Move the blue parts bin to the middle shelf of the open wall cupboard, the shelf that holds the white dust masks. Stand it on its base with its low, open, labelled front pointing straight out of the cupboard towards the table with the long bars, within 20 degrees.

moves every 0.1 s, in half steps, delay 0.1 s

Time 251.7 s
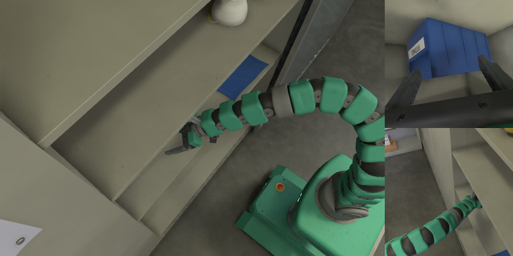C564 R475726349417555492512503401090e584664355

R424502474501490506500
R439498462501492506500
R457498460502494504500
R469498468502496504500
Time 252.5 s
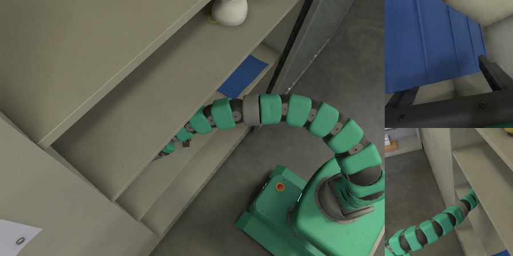C564 R455727340417552482523504403090e567675350

hold
hold
R514498497499500497476
R527500491501498496461
R537502484502496494500
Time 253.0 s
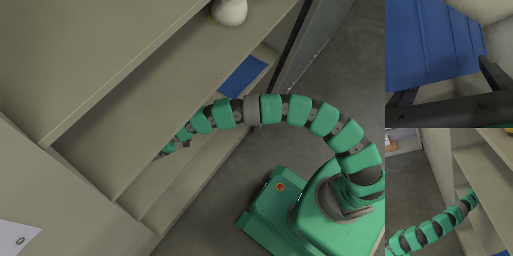C564 R456727340417553482523503403090e568674350

R538506475501494491460
R539506473502494489489
R539508470502494489488
R540508469501494491500
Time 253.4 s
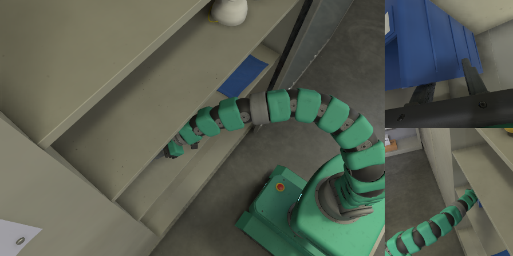C564 R463728336420557481526504403041e572669350

R539506470501494491492
R535504473501496491500
R528500480500496493500
R517498489
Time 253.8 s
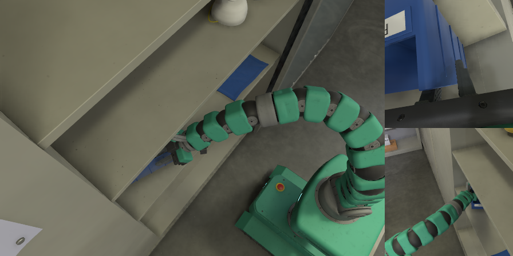C564 R471730330424562480529504404022e575664348

hold
hold
hold
R497500501501500498489
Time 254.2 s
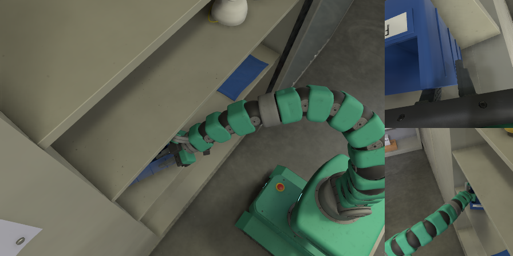C564 R473730329426563479530504405022e576663348

R494500501502500497478
R494498501
hold
hold
